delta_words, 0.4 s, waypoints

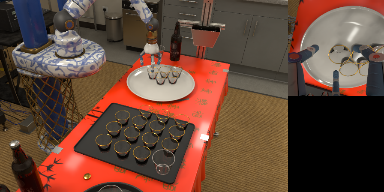R 50 771 1391, 0 100 0, 92 0 -39, 99, tips 0 -58 147, 50 29 146, -50 29 147. Base. Camera 865, 1 58 81, 100 -1 0

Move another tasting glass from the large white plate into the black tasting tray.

R left 1 down 29 near 1 tipaway 0 close 29t500512500i485491500m514492500 B500500500
